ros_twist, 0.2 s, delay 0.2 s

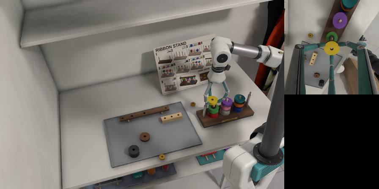R 456 -186 170, 0 0 -100, -94 35 0, 48, tips 0 -30 198, 27 16 199, -26 16 199. Base. Camera -201 530 1133, 65 -31 -70, -49 -87 -7

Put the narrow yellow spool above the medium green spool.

twist: {linear: {x: -0.002, y: 0.007, z: 0.000}, angular: {x: 0.00, y: 0.00, z: 0.00}}
gripper: {position: 0.033}
thumb: {thumb_x: 0.000, thumb_y: 0.000, thumb_z: 0.000}
index: {index_x: 0.000, index_y: 0.000, index_z: 0.000}
middle: {middle_x: 0.000, middle_y: 0.000, middle_z: 0.000}
cmd_vel: {linear: {x: 0.000, y: 0.000}, angular: {z: 0.00}}
